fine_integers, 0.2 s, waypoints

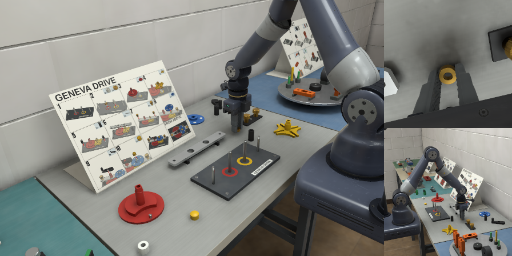R 490 -37 871, 0 -1 -100, 0 -100 1, 22. Base. Camera -114 807 1406, 63 -63 -46, -72 -69 -4
48997,-3734,87093,31346,-13,-34,2235,0,0,0

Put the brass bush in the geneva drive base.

47912,-1908,90230,31339,-8,-31,14,-15,-17,2
